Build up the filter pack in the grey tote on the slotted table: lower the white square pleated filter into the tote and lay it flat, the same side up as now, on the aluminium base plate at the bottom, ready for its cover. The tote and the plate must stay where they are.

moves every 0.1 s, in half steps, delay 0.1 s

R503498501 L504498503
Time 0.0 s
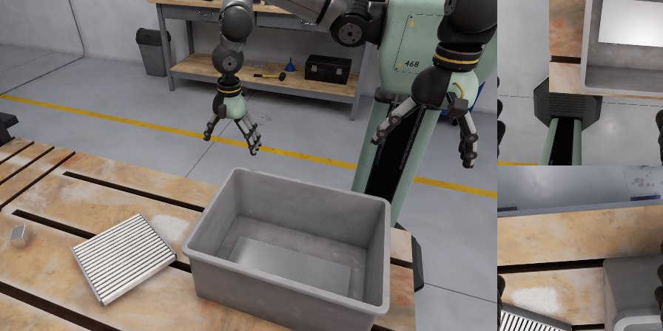C537 R486624441500600499594500466126t500425645i523574647m500574647r477574647e495531512 L576583372500600500406500534126t500576645i523426647m500426647r477426647e646505409

R498494496499506498500 L505498502
R487488489498514496500e507476483 L509496500
R478484480495524496500e509470475 L514496497
R472482472495530496500e504482473 L516496496501500502500
R468482469495534494500 L516496496
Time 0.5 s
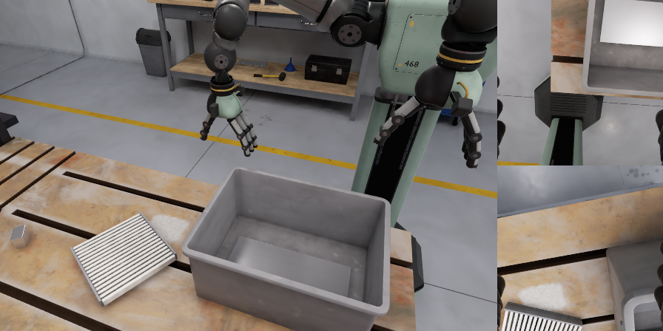C537 R482622438502600497589497454126t500425645i523574647m500574647r477574647e496527510 L577582372500600500406500534126t500576645i523426647m500426647r477426647e647504409

R466480468495536494500 L516494496
R469482471495536496500 L516494496
R469484471496536497500 L516494496
R468486469495536498500 L518494495503500501500
R468486469495536498500 L518494495
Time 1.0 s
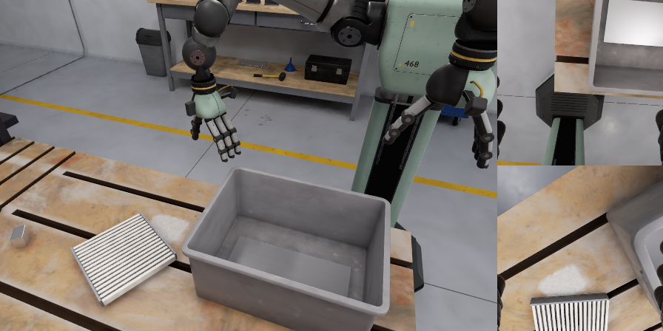C537 R473618429506600492568490427126t500425645i523574647m500574647r477574647e496526503 L581581370499600500406499534126t500576645i523426647m500426647r477426647e650503408

R468488469497536499500 L519496497
R468488469497536499500 L517496498
R468490469497536499500 L518494495
R469492471497536499500 L518494495501500502500
R470492473498536501500 L516494496
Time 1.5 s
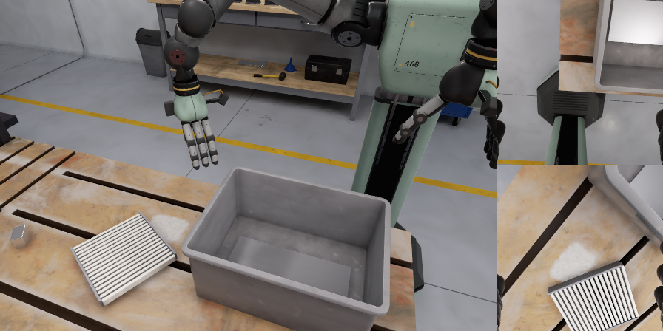C537 R464615419504599488539487409126t500425645i523574647m500574647r477574647e497526494 L585580369499600502406499534126t500576645i523426647m500426647r477426647e654502407

R469492471499536503500 L516494496
R469494471499536503500 L519494497
R472498472498536501500 L519494497501500502500
R469498471500536500500 L516494496
R469498471503536501500 L516494496501498502500
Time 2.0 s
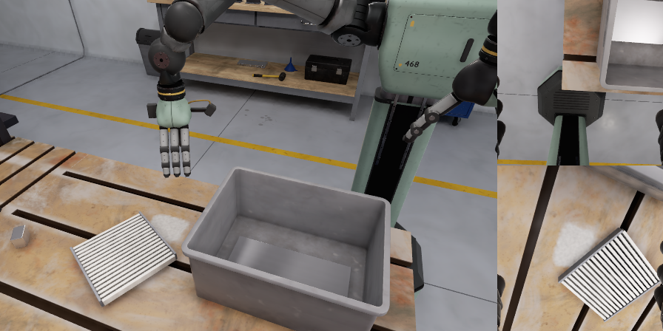C537 R456615412500599486509486401126t500425645i523574647m500574647r477574647e498527484 L588579367498600502406497534126t500576645i523426647m500426647r477426647e658501405

R469500471503536501500 L516494496
R470502473502536499500 L518494495
R470506473502536499500 L519494497
R471508475503536501500 L517494498503498501500
R474510475503534501500 L514494497
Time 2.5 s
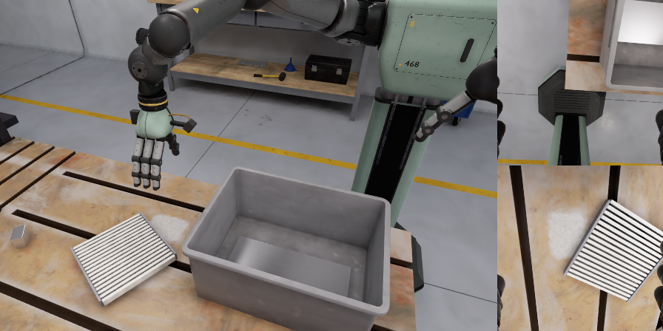C537 R447616403497599489475489404126t500425645i523574647m500574647r477574647e502532467 L592578366497600502406497534126t500576645i523426647m500426647r477426647e662500405

R476512476502530499500e527540430 L514496497
R481516481502524499500e522520455 L512496498
R487516489503516501500e514508475 L511496499
R496512497502510499500e504504491
R503506501e502504495 L506498503
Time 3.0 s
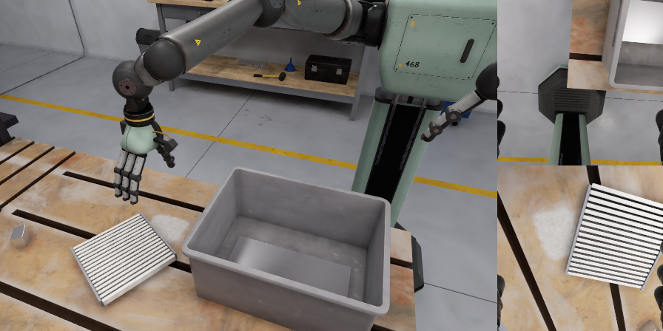C537 R440621397496600494451493413126t500425645i523574647m500574647r477574647e507539453 L595577365497600504406496533126t500576645i523426647m500426647r477426647e664500404

Re499506498
L503498501
R504496503
hold
hold
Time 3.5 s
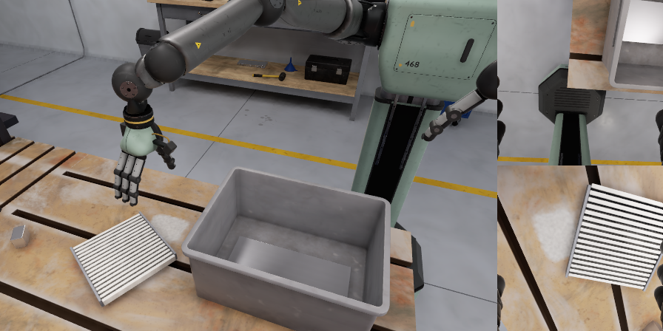C537 R440622397497600494450493414126t500425645i523574647m500574647r477574647e508538453 L595577365497600504406496533126t500576645i523426647m500426647r477426647e664499404

hold
R507494505 L506498503
L507498505
L506498503
hold
hold
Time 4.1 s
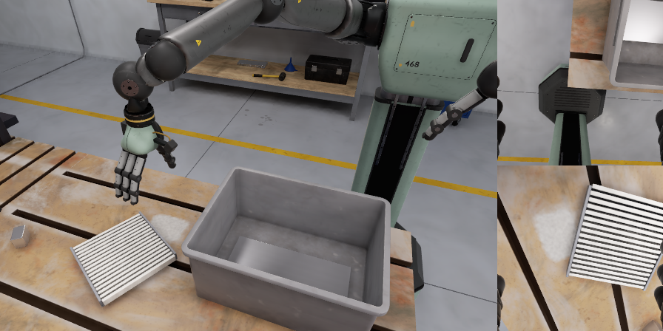C537 R441621397497600493450493414126t500425645i523574647m500574647r477574647e507537454 L595576365497600504406496533126t500576645i523426647m500426647r477426647e665499404

hold
R504500503 L504502503
R504510503e502524495 L504512503e496518497
R504524503e502538495 L504524503e495532498
R504534503e502548495 L503536501e495542498
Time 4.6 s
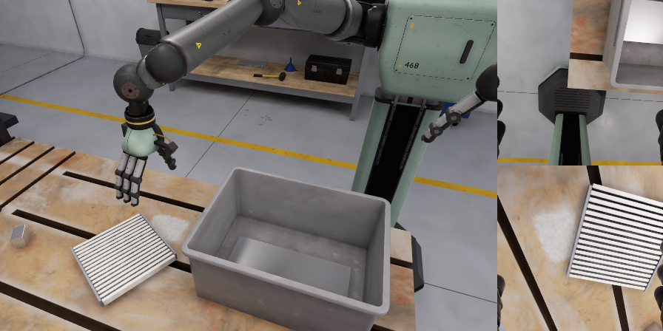C537 R441623397497600493450493414126t500425645i523574647m500574647r477574647e507538454 L595578365497600503406496533126t500576645i523426647m500426647r477426647e665500404

R504544503e499552494 L503546501e495546496
R504546503e500552496 L503548501e497546495
R504542503e500550496 L504544503e496544497
R503532501e502546495 L504536503e496540500
R504532503e502546495 L504534503e496540500
